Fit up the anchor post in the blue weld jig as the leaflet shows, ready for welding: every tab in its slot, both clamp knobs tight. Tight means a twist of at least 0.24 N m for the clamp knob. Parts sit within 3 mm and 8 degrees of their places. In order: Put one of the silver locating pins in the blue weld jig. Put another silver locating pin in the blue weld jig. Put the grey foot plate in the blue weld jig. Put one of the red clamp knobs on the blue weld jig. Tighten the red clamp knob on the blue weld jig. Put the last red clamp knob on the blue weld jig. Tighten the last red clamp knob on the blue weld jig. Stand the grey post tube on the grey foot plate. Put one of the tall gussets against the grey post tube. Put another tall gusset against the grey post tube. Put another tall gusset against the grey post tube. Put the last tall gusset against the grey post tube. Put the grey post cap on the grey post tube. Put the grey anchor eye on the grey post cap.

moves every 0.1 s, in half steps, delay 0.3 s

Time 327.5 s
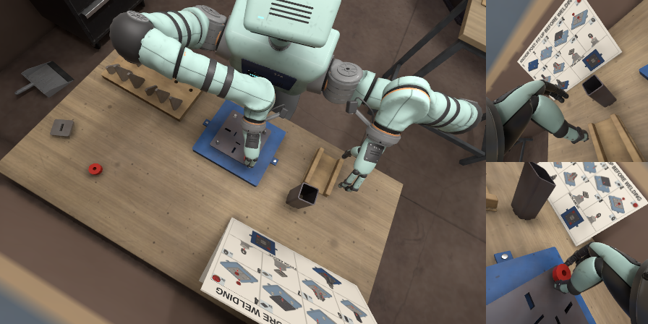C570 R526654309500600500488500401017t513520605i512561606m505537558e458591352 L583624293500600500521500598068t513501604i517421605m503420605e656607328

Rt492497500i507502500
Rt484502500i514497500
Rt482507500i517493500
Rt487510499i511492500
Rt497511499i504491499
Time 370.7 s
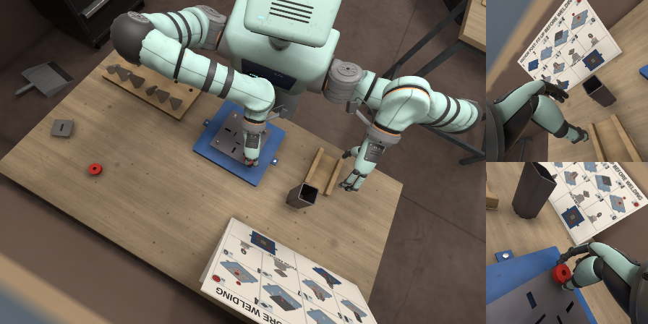C570 R526654310500600500488500401008t498526605i528555605m505537559e458591352 L583624293500600500521500598068t513501604i517421605m503420605e656607328

Rt512509497i491492497
Rt512510497i493491498
Rt510511497i495490498
Rt505500500i496501500
Rt503497500i497503500
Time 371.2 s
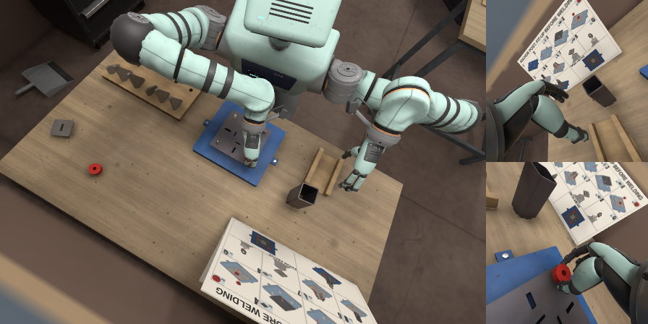C570 R526655309500600500488500401016t508521605i517560605m505537559e458591351 L583624293500600500521500598068t513501604i517421605m503420605e656607328

R500496502t501495500i498504500
Rt498496500i502503500
Rt490499500i509501500
R498498502t484504500i516496500
Rt482508499i516492500
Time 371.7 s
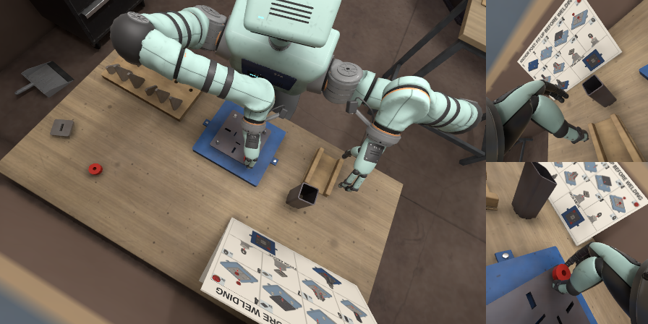C570 R526654310500600500488500401022t514517605i511564605m505537559e458591351 L583624293500600500521500598068t513501604i517421605m503420605e656607328

Rt489509499i510492499
Rt499510500i502491499
Rt507512500i496489498
Rt509512500i493489498
Rt509507500i494492498
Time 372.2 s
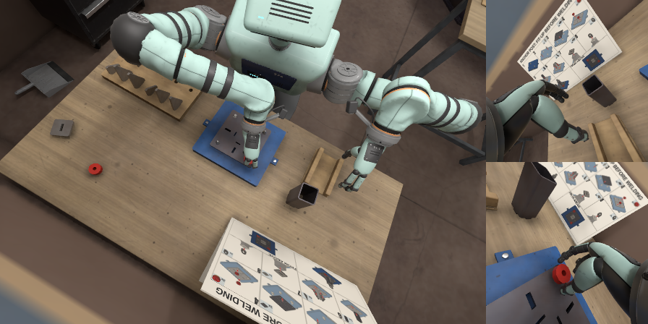C570 R526655309500600500488500401012t495523604i530558605m505537559e458591351 L583624293500600500521500598068t513501604i517421605m503420605e656607328

Rt510506500i494493498
Rt511506499i494493498
Rt512506499i493494498
Rt512507498i491494498
Rt513508497i491493497
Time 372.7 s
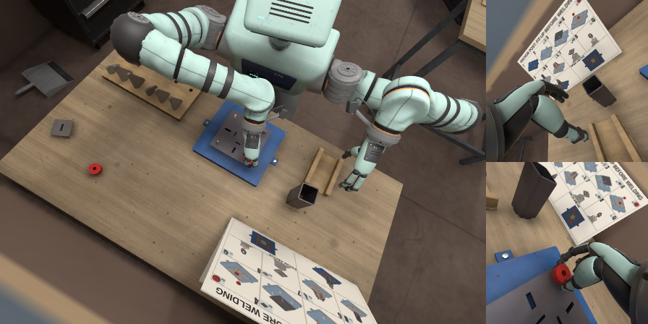C570 R526655309500600500488500401009t499525605i527555605m505537559e458591351 L583624293500600500521500598068t513501604i517421605m503420605e656607328

Rt513509497i492492497
Rt512511497i494490497
Ri496490498
Rt504499500i496502500
Rt502496500i498505500
